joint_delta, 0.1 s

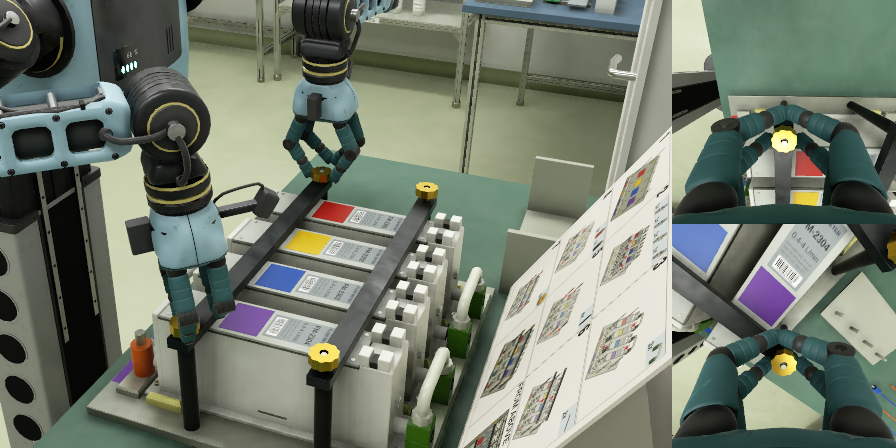R joints 34 88 -34 131 89 -86 91, 365 -315 154, 7 6 -100, 66 -75 0, 0, tips 19 -9 126, 19 1 124, -19 19 130, -19 -19 131. L joints 84 32 -85 121 87 -99 -91, 352 71 154, 0 9 -100, 100 0 0, 0, tips 19 7 126, 19 -3 124, -19 -19 130, -19 20 130. Torso joints 736. Base. Camera 710 -896 636, -29 82 -49, 94 35 3

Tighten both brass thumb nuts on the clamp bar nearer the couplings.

R500499500500499499502500t500516491i500479484m500460473r500541472 L500501501501501500498500t500484491i500522483m500540473r500458472 B500500500
